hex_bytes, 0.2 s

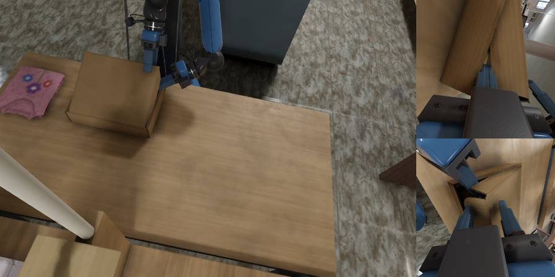R -129 758 707, -10 83 -55, -14 -56 -82, 50. L -103 829 683, -89 34 -32, -32 -94 -11, 0. Base. Camera 901, 8 87 49, 100 -10 0

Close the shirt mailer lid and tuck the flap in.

7FC8168287F37FE7FF80B800800800800800800F37800800800
